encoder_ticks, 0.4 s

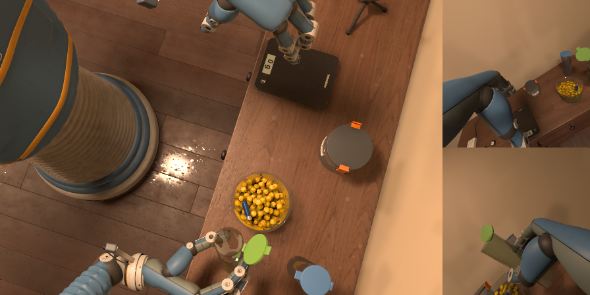R joints 86 44 37 102 -54 76 42, 742 -236 156, 63 77 -10, 76 -58 29, 54, tips 27 32 198, 37 111 200, 7 112 199, -22 114 194. L joints 166 -8 4 118 10 -10 -2, 643 193 397, 0 0 -100, -100 0 0, 154, tips 26 17 196, 37 -167 198, 7 -168 200, -22 -169 194. Torso joints 319. Camera 700 -148 1159, -6 15 -99, 95 31 -1
3023,2550,2464,3213,1428,2907,2525,54,27,32,198,37,111,200,7,112,199,-22,114,194,3931,1958,2092,3389,2166,1932,2030,154,26,17,196,37,-167,198,7,-168,200,-22,-169,194,319

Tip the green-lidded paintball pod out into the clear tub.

3008,2556,2472,3204,1412,2862,2650,39,28,58,193,37,96,197,7,105,197,-22,111,193,3931,1958,2092,3389,2166,1932,2030,154,26,17,196,37,-167,198,7,-168,200,-22,-169,194,319
